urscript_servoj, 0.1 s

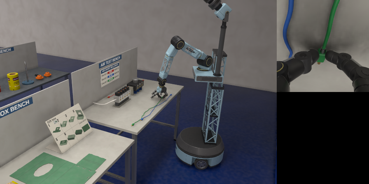R joints -41 56 -19 119 -11 21 46, 529 106 28, -5 -41 -91, 99 -12 0, 9, tips 0 -19 175, 30 117 163, 0 14 177, -30 117 163. Torso joints 678. Base. Camera 537 3015 1247, 9 -92 -37, -99 -10 2
servoj([-0.7165, 0.9705, -0.3316, 2.0816, -0.1969, 0.3697, 0.8089])
rq_move(240)
set_thumb([0.000, -0.019, 0.175])
set_index([0.030, 0.117, 0.163])
set_middle([0.000, 0.014, 0.177])
set_ring([-0.030, 0.117, 0.163])
set_torso([0.678])
set_base([0.000, 0.000, 0.0000])

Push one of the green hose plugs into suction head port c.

servoj([-0.7305, 0.9279, -0.3464, 2.1091, -0.2270, 0.3701, 0.7807])
rq_move(255)
set_thumb([0.000, 0.003, 0.165])
set_index([0.030, 0.109, 0.169])
set_middle([0.000, -0.019, 0.159])
set_ring([-0.030, 0.109, 0.169])
set_base([0.000, 0.000, -0.0002])
